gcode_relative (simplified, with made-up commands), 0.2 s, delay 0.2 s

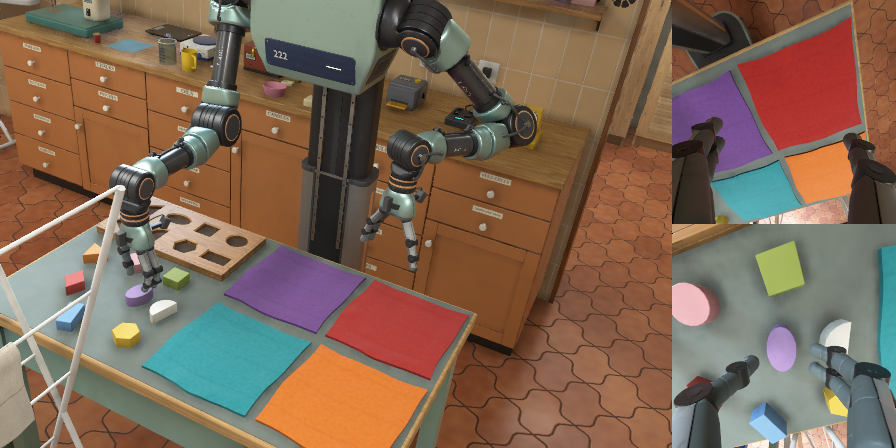R 509 -191 887, 0 0 -100, 26 96 0, 54, tips 0 -36 145, 12 35 147, -12 35 147. L 250 296 999, 11 0 -99, 42 91 5, 126, tips 0 75 145, 12 -74 147, -12 -74 147. Base. Camera 1459 678 1811, -79 -34 -52, -44 89 9

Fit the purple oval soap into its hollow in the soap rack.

T1 G91 G1 X-0.3 Y-0.4 Z-8.6 A0.0 B0.0 C0.0 S53.8
